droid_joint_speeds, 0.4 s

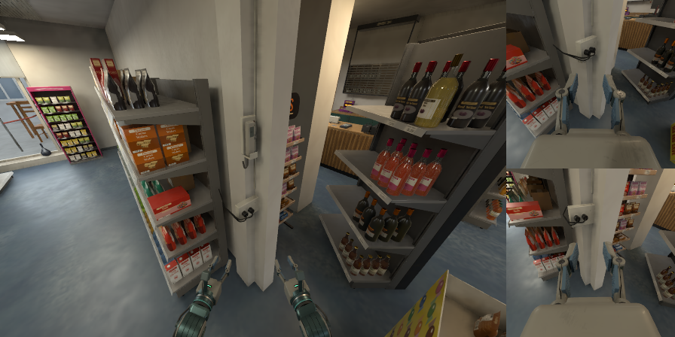R joints 4 8 -17 138 -2 -55 7, 496 -123 209, 97 24 -11, 24 -97 6, 43. L joints 4 8 -17 138 -2 -55 7, 495 121 211, 97 -24 -10, -25 -97 -6, 44. Torso joints 410. Base. Head 0 29. Camera 87 -2 861, 88 0 -48, 0 -100 0

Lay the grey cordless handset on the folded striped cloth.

[-0.01, 0.00, 0.00, 0.01, 0.00, 0.00, 0.00, 0.55, 0.00, 0.00, -0.01, 0.01, -0.01, 0.00, 0.00, 0.55, 0.000, 0.256, -0.027, 0.064, 0.00, 0.00]
